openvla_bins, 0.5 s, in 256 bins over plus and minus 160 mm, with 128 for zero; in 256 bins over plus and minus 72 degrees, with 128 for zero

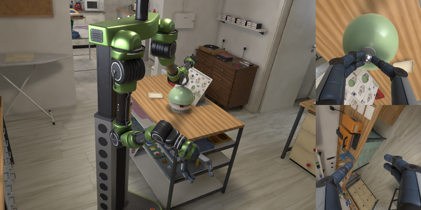R 173 284 1015, 45 89 7, -78 35 52, 72, tips 0 -45 145, 12 44 147, -12 44 147. L 212 -182 2191, -1 89 45, -98 -11 18, 12, tips 0 14 143, 12 -15 145, -12 -15 144. Base. Camera 1093, 9 -88 -47

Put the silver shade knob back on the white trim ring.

128 128 128 128 128 128 145 128 128 128 128 128 128 128 128 128 128 130 128 127 133 131 0 128 128 128 128 128 128 128 128 128 128 128 128
